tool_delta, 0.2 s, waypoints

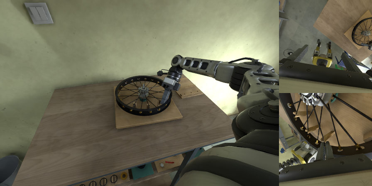R 121 428 456, -35 80 -48, 48 60 65, 4. L -266 -4 163, 0 100 0, 77 0 64, 110. Base. Head -39 39. Camera 506, 0 63 78, 100 0 0

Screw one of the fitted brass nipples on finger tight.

R501500500488500502514 L500500500 B500500500 E501500
